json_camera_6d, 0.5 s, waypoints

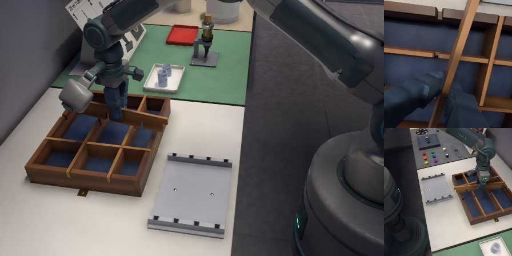R -209 -38 1070, 0 78 62, -34 58 -74, 7. Camera 1597, 1 -78 -63
{"arm": {"position": [-0.209, -0.038, 1.070], "rotation": [0.942, 0.206, -0.266, -0.336, 0.585, -0.738], "gripper": 0.007}}

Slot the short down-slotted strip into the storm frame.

{"arm": {"position": [-0.242, -0.049, 1.094], "rotation": [0.987, 0.107, -0.119, -0.160, 0.611, -0.775], "gripper": 0.000}}
